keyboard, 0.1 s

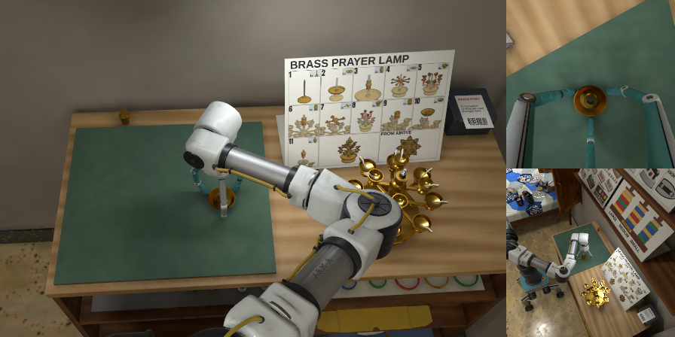R -48 1159 682, 0 100 0, -79 0 -61, 73, tips 0 -43 200, 37 22 199, -37 21 199. Base. Camera 1183, 2 83 55, 100 -3 0

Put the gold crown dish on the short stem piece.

> x3 thumb 0 4 0 index -2 -1 0 middle 2 -1 0
